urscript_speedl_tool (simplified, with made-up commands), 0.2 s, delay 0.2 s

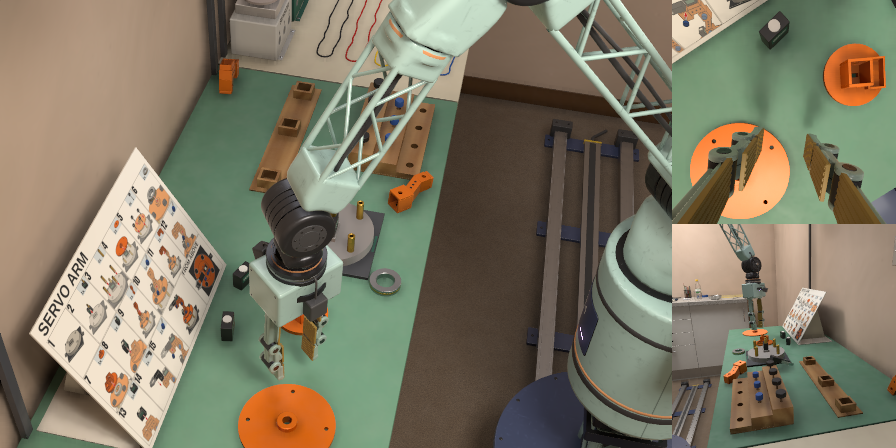R -25 1266 962, -2 100 5, 80 -2 60, 56. Base. Camera 1339, 3 71 71, 100 -4 0

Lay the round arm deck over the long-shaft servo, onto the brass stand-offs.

speedl(in_tool([-0.105, -0.098, 0.024, 0.00, -0.06, -0.02]), a=5)
rq_move(174)
set_base([0.000, 0.000, 0.00])
